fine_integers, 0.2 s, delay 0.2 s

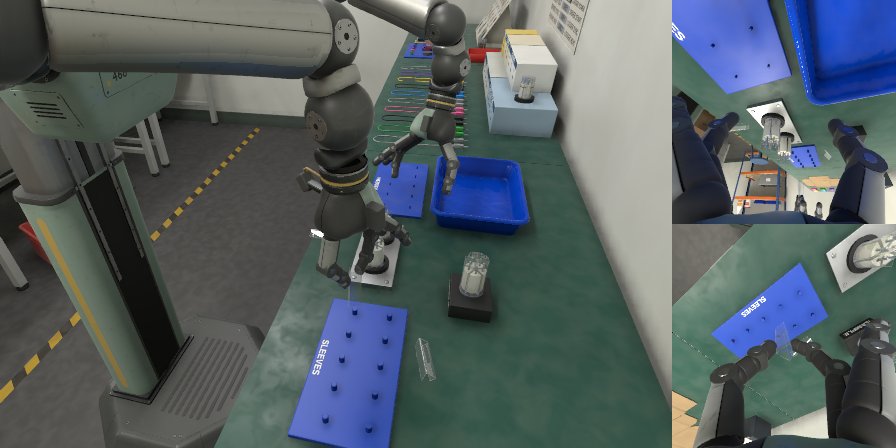R 563 -216 159, 5 4 -100, 50 86 6, 15, tips 0 -17 145, 23 94 136, 0 15 147, -23 96 135. L 630 164 106, -15 -34 -93, 92 -39 0, 105, tips 0 62 145, 23 -102 129, 0 -61 147, -23 -102 129. Base. Camera 664 -664 568, -21 79 -58, 97 24 -3
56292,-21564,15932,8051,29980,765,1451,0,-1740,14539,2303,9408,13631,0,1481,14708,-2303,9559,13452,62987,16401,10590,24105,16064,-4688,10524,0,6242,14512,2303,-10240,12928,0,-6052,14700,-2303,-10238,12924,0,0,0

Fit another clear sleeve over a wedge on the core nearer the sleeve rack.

56675,-16434,15942,11116,28744,358,25,0,-1546,14444,2303,9836,13199,0,1047,14580,-2303,9526,13475,62964,16440,10632,24098,16062,-4690,10601,0,6278,14503,2303,-10232,12936,0,-6128,14686,-2303,-10231,12933,-9,18,1
